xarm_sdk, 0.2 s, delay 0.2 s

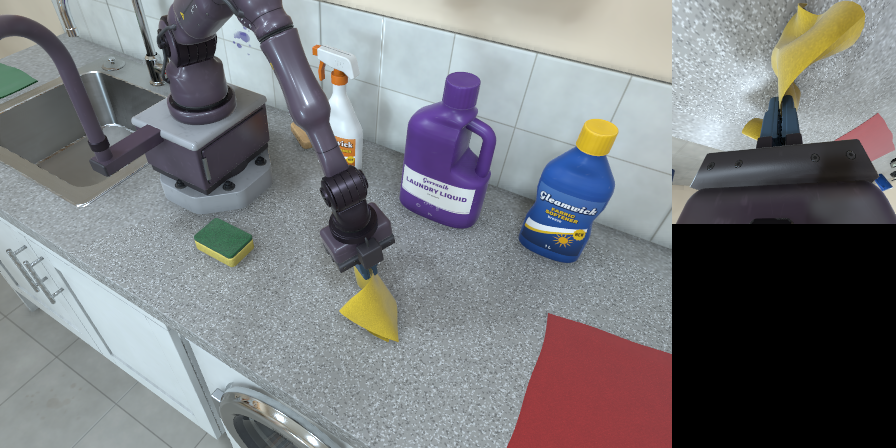R 435 -111 85, 10 19 -98, 48 85 22, 2. Camera 669 -555 671, -39 60 -70, 84 54 -1
arm.set_servo_cartesian([434.7, -111.3, 84.8, 167.4, -0.2, 150.3])
arm.set_gripper_position(21)

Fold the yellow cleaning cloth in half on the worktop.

arm.set_servo_cartesian([381.5, -125.8, 44.6, 149.6, 0.0, 150.3])
arm.set_gripper_position(0)
